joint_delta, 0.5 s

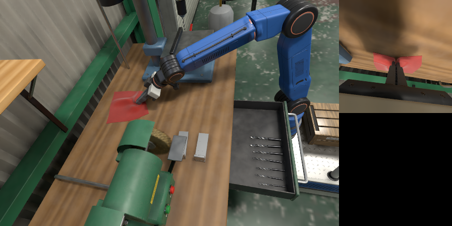R joints -26 12 92 -25 33 33, 1051 243 216, 74 11 -67, -15 99 0, 3. Camera 614 802 895, 30 -57 -77, -95 -23 -20

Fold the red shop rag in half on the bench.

R500503497509508492540
